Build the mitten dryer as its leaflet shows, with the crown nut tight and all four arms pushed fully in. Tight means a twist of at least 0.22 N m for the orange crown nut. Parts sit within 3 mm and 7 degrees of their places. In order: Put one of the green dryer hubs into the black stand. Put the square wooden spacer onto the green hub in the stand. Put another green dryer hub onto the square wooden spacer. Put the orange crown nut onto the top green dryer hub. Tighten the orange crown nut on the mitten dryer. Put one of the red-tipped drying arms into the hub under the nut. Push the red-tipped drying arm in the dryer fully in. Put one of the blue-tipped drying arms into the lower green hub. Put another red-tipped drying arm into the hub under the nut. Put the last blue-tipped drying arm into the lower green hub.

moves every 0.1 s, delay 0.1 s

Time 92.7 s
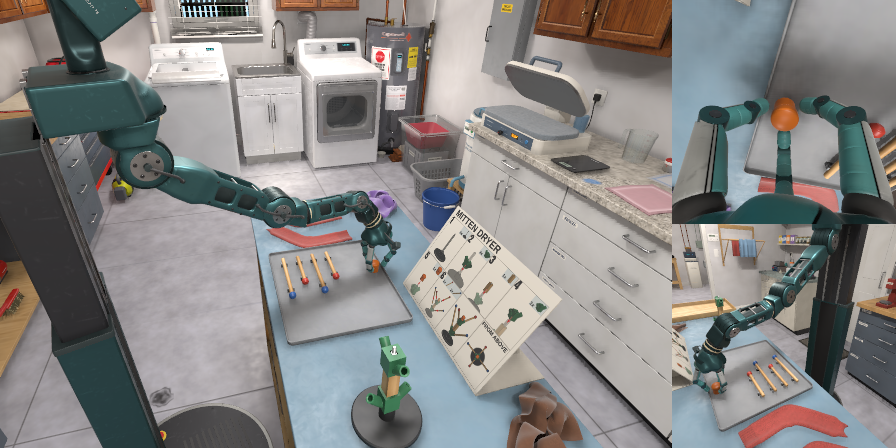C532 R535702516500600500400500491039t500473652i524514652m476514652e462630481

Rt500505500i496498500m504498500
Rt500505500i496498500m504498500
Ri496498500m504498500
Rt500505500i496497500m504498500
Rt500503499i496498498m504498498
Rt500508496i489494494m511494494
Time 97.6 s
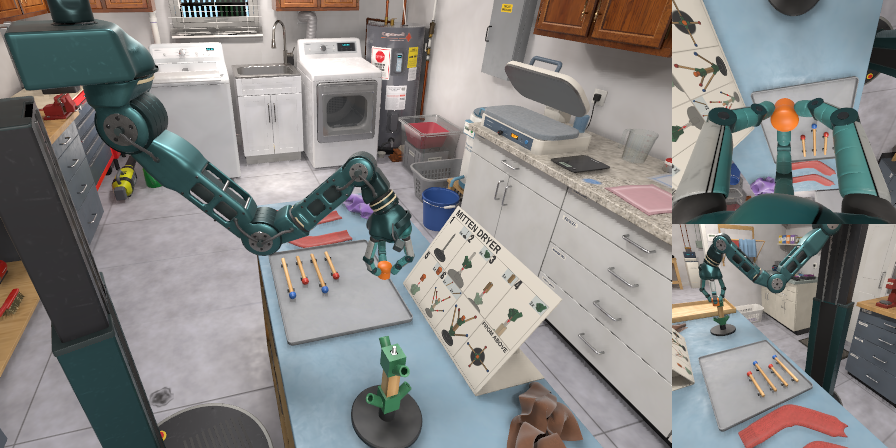C532 R531643431500600501410500544028t500479652i520511652m480511652e462624441

R500490452499508500500
R500492451500508500500
R499495451500508500500
R499497450499508500500
R499500450499508500500
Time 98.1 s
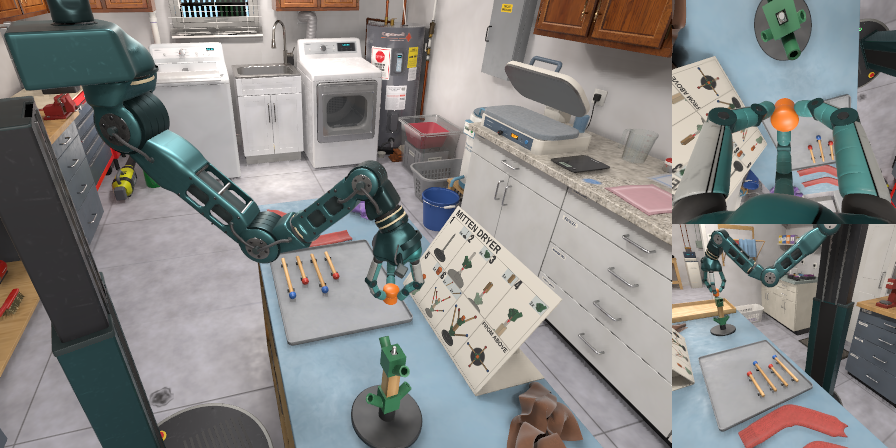C532 R531639402500600500418500558028t500479652i520511652m480511652e464620428

R499502455500506500500
R499504461
R499506470
R499506478
R500506489
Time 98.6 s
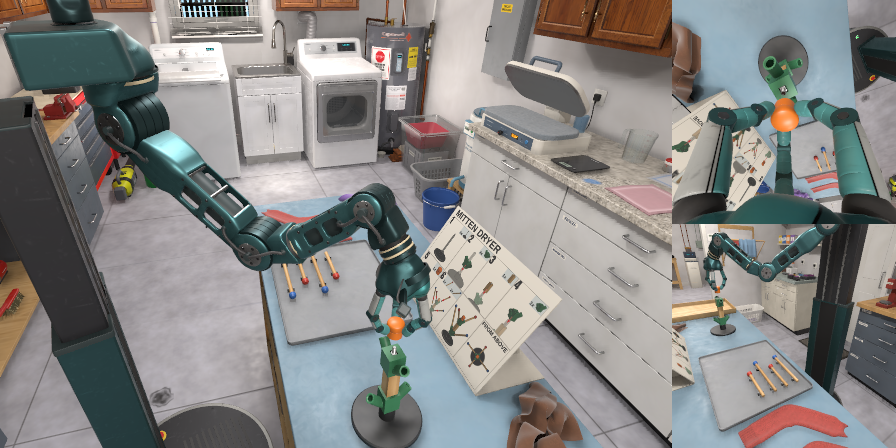C532 R530642385500600501421499561028t500479652i520511652m480511652e464617418

R501507497
R500508501
R500506501
hold
hold
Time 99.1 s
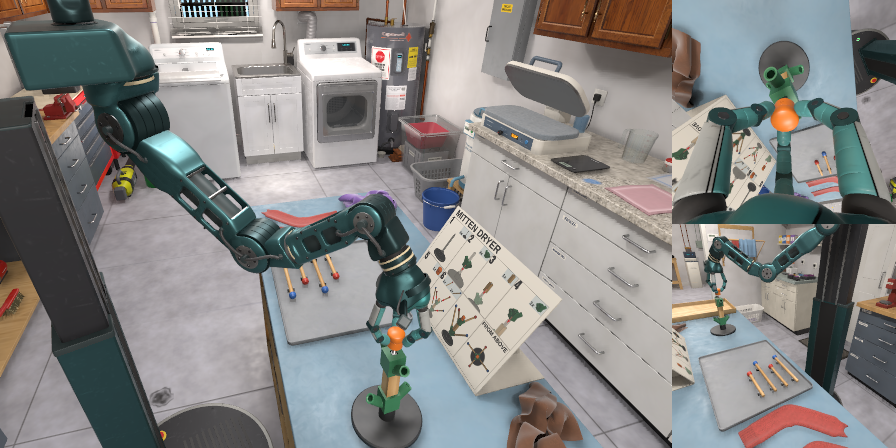C532 R531645384500600500421500561028t500479652i520511652m480511652e463618418

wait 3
R499500501
hold
R499499500
hold
hold
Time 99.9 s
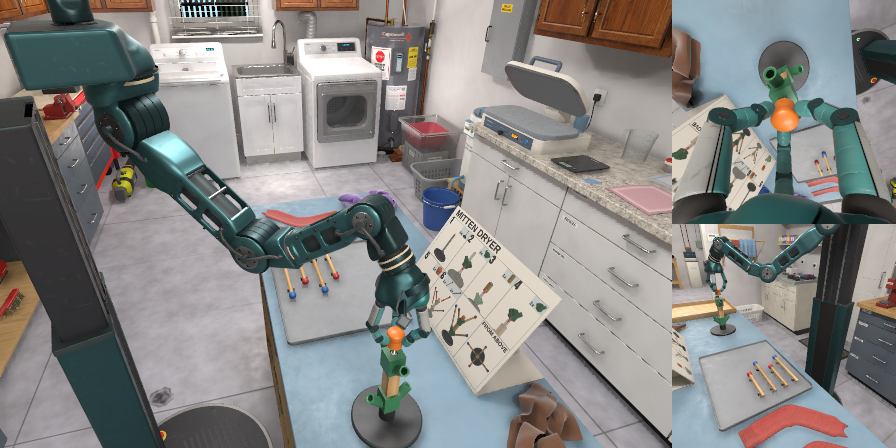C532 R530645384500600500421500561028t500479652i520511652m480511652e463618418

R500502500
R500503499
R500504500
R500503500
R500502500
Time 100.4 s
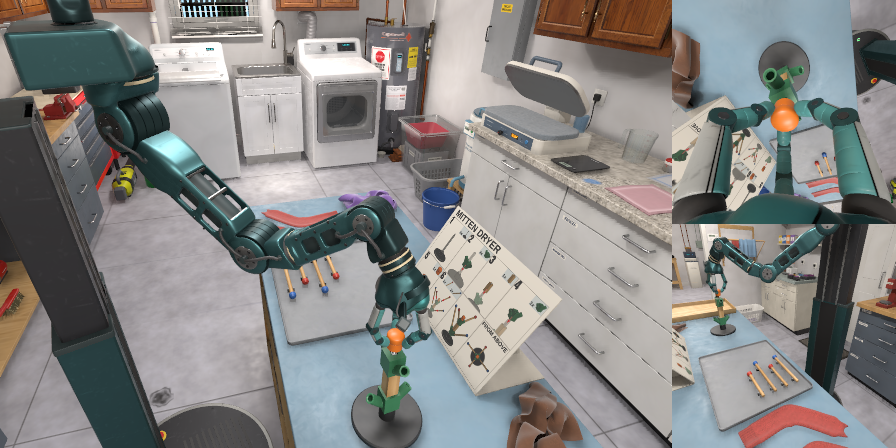C532 R531646384500600500421500561028t500479652i520511652m480511652e462618418

R500502500i483490491m517489491
R500502500
R500502501
hold
hold
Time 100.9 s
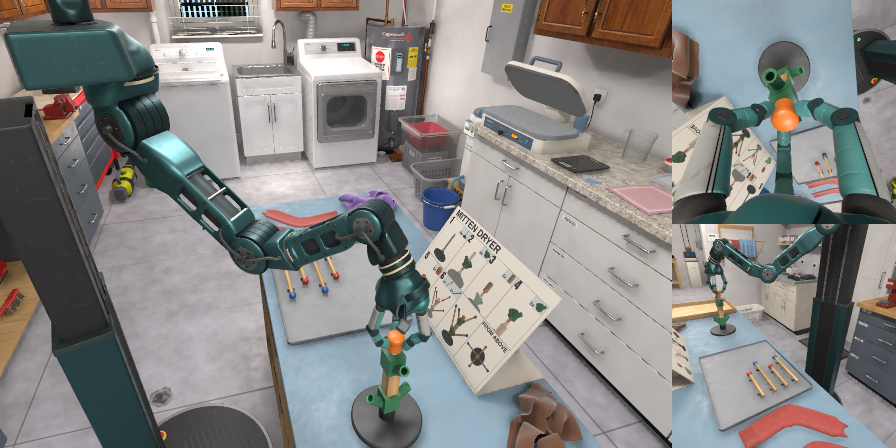C532 R531647384500600500421500561028t500479652i520511652m480511652e462619418

hold
R500501500
R500502500
R500502500
R500502500
R500502500
R500502500
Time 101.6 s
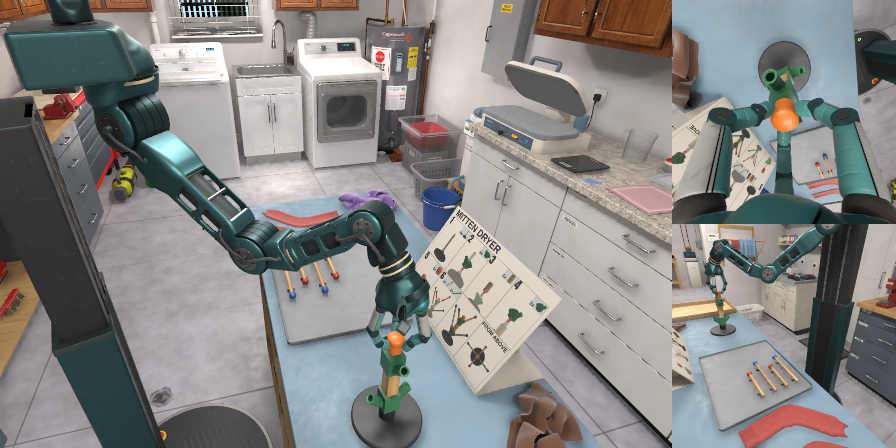C532 R531648384500600500421500561028t500479652i520511652m480511652e462619418

R500502500
hold
R500500500t500514493m517489491
Rm517489491
Rm517489491
Rm517489491
R500501501m517489491
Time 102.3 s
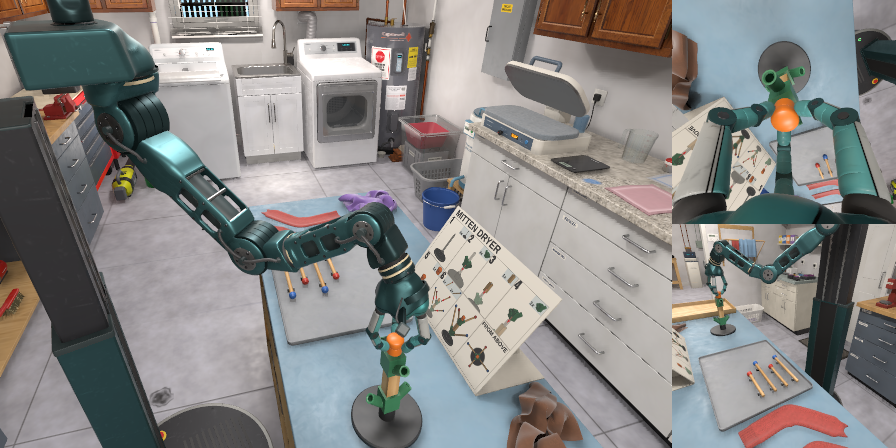C532 R531649384500600500421500561028t500479652i520511652m480511652e462619418

R500502501m517489491
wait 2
R500503500500509500500
R500503500500517500500
R500502500500520501500m517489491
R500503500500520501500
R500502500500520500500m517489491
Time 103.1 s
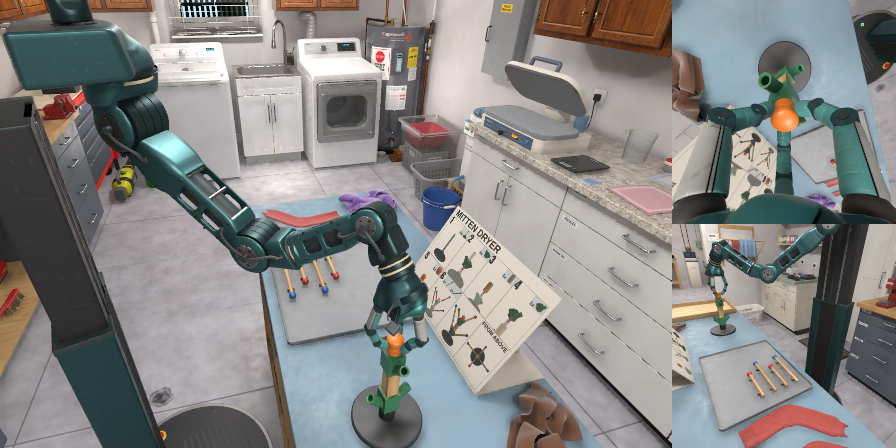C532 R530649384500600500437500577028t500479651i520511652m480511652e464618420

R500502500500521500500
R500502500500521501500
R500502500500520501500
R500502501500520500500
R500502501500520500500
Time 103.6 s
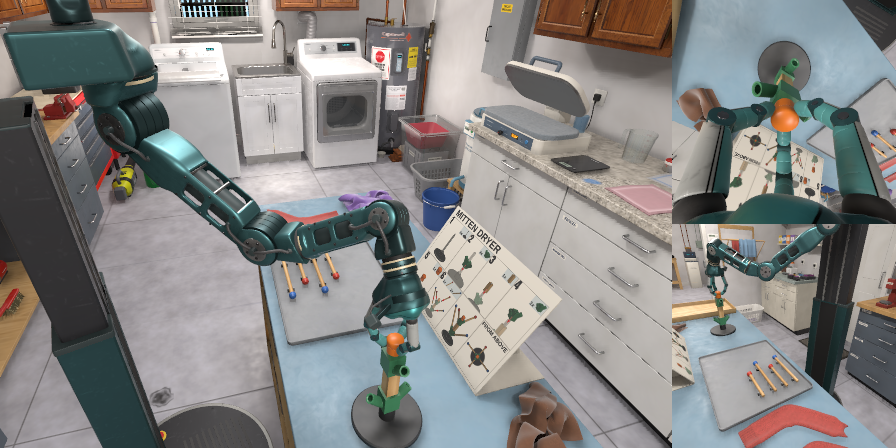C532 R530649384500600500469500595028t500479651i520511652m480511652e467614421

R500502501500521500500
R500502500500521501500
R500502500500520501500
R500502500500520501500
R500502500500520500500
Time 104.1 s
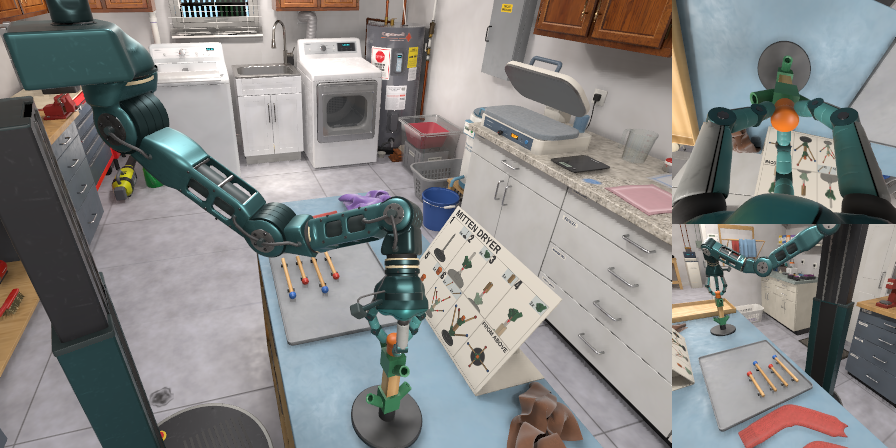C532 R530649384500600500510500600028t500479651i520511652m480511652e471608421

R500502500500521500500m517489491
R500502500500521500500m517489491
R501502500500520501500m517489491
R501502500500520501500m517489491
R501502500500520500500
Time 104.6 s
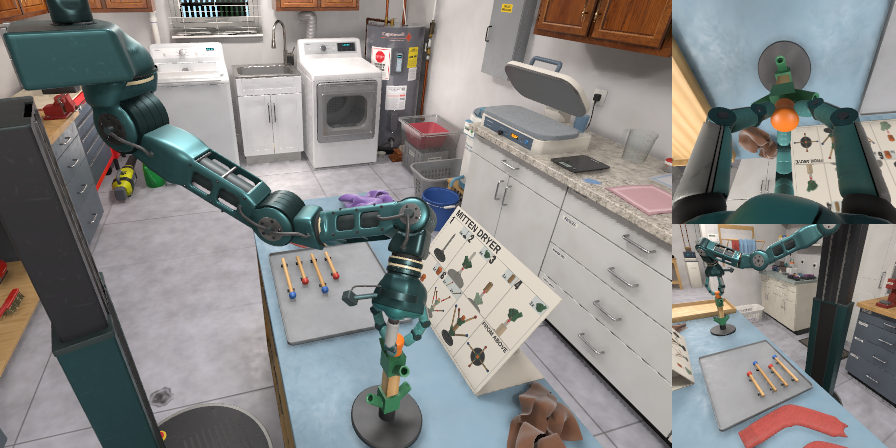C532 R530649384500600500545500589028t500479651i520511652m480511652e476600420

R501502500500521500500
R500502500500519500500
R500502500500512500500
hold
hold
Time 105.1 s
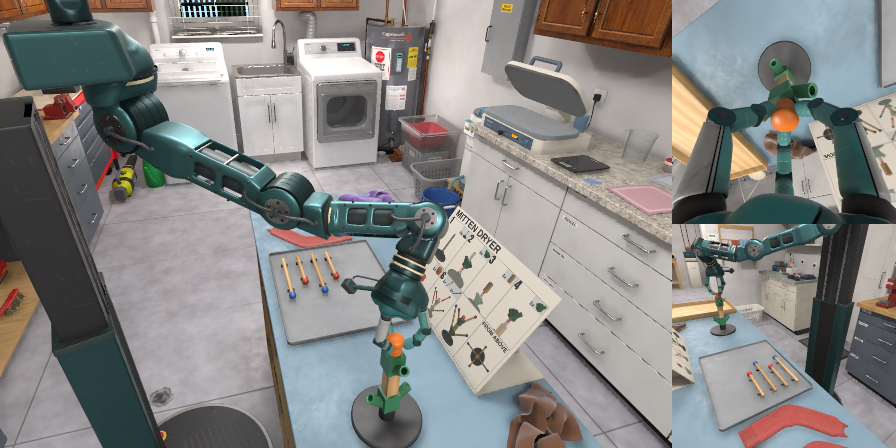C532 R530649384500600500566500575028t500479651i520511652m480511652e479592418

R501501500t500511496i487493494m513491494
R501500500t500504498i495497498m505497498
Rt500499500i501500500m499500500
R501500500t500499500
Rt500498500i501501500m498501500
Rt500498500i502501500m498501500
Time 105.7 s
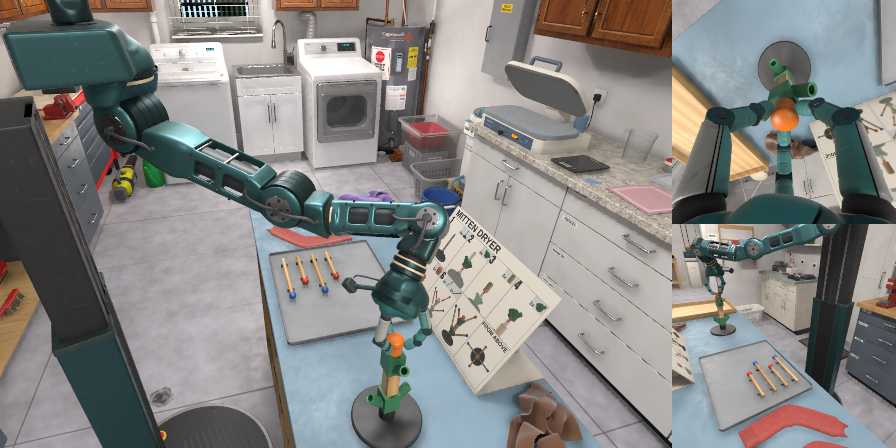C532 R530649384500600500566500575032t500477652i521512652m479512652e479591418

Rt500497500i503502500m497502500
Rm498501500
R500500500500497500500t500498500
R500500500500483500500t500498500m499501500
R500500500500468500500t500498500
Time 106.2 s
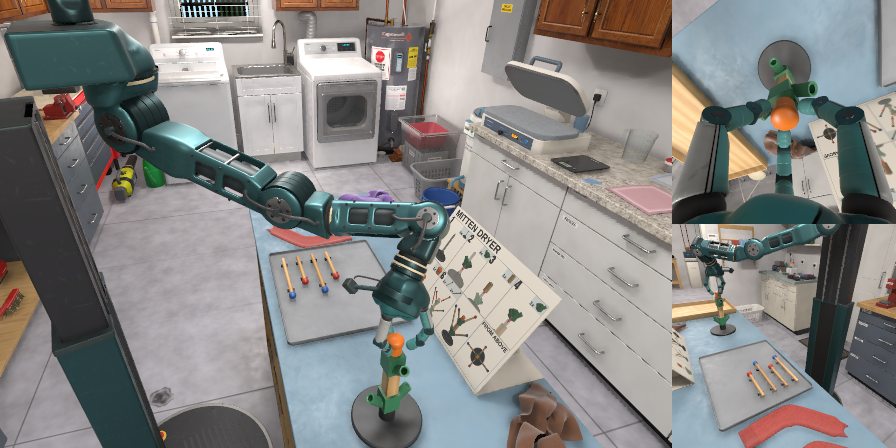C532 R531649384500600500553500585039t500473652i524514652m476514652e478595419

R499500500500459500500
R499500501500452500500t500499500i501500500m499501500
R499501501500447500500
R499500499500445500500
R499500499500445500500t500499500
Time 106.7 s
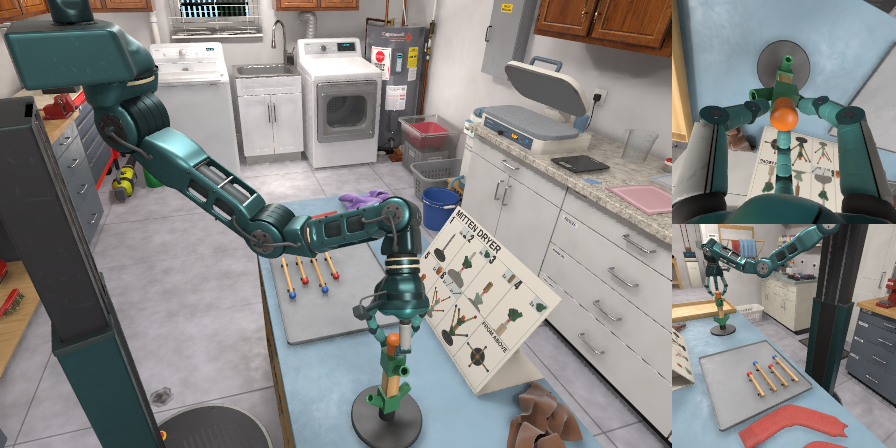C532 R530649384500600501463499593041t500471652i525514652m475515652e467614421

R499500499500445500500
R499500499500453499500
R500500500500474499500
R500500500
hold
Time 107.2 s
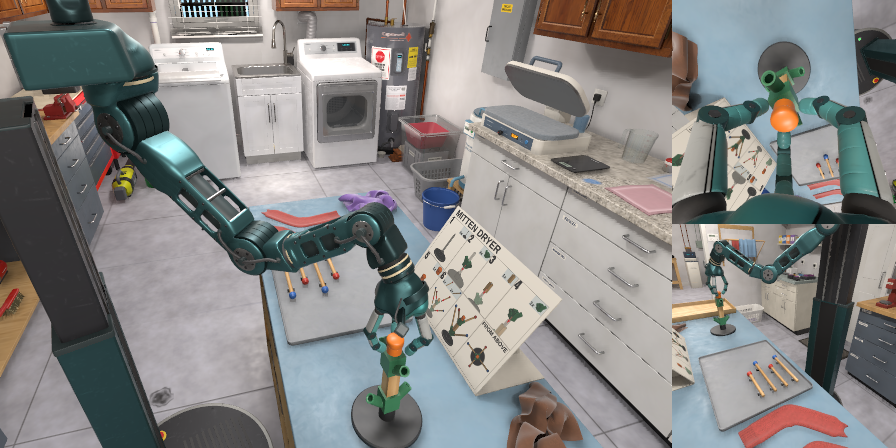C532 R530649384500600500421500561042t500471652i525515652m475515652e462619418

hold
Rt500503500i497498500m503498500
R499500500500500500500t500504500i496498500
hold
R500500500t500504500i496498500m503498500
